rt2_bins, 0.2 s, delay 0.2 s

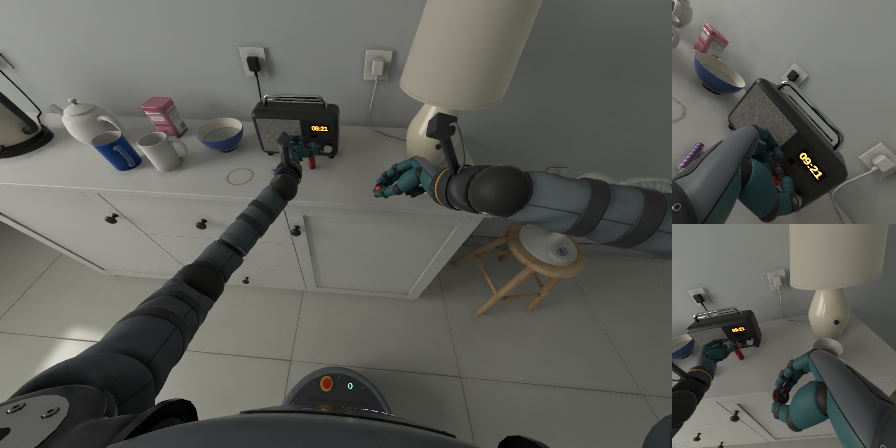R 482 -63 143, 18 70 -69, 95 -32 -6, 18, tips 14 29 124, 23 62 125, 6 63 125, -10 43 56, -22 42 51. L 713 128 93, 80 -57 -17, -58 -82 0, 15, tips 17 -26 107, 17 -69 108, 7 -43 74, -10 -41 65, -21 -39 59. Camera 130 5 468, 61 5 -79, 8 -100 0

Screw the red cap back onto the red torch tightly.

0 128 128 128 128 128 128 246 128 128 128 128 128 128 128 128 128 128 128 128 128 128 128 115 135 119 129 127 140 169 126 136 132 126 119 132 128 128 128 128 128 128 128 128 128
